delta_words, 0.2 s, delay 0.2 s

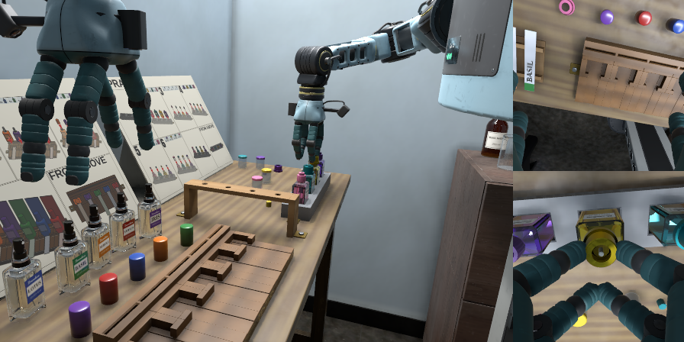R 131 204 905, 0 100 0, -39 0 -92, 17, tips 19 -14 130, 19 18 131, -19 5 130, -19 -6 130. L -146 82 350, 0 100 0, 13 0 99, 112, tips 19 66 131, 19 -66 131, -19 -66 131, -19 66 131. Base. Camera 301, 1 27 96, 100 -4 0

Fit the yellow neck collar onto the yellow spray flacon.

R right 1 down 4 close 16t500518492i500469484m500473481r500527482 B500500500
